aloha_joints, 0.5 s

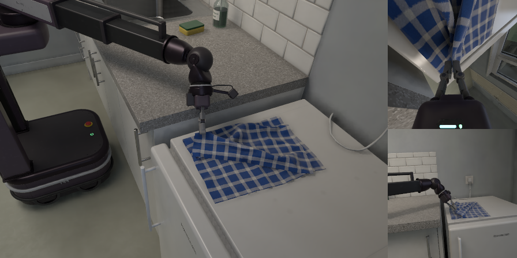R joints 60 212 212 -29 -68 145, 463 -889 900, -20 -55 -81, -26 -77 59, 2. Torso joints 558. Camera 152 -1450 1473, 34 67 -66, 90 -43 3
[1.046, 0.212, 0.212, -0.510, -1.184, 2.527, 0.03, 0.558]

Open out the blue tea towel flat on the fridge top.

[1.056, 0.222, 0.222, -0.360, -1.319, 2.515, 0.08, 0.559]
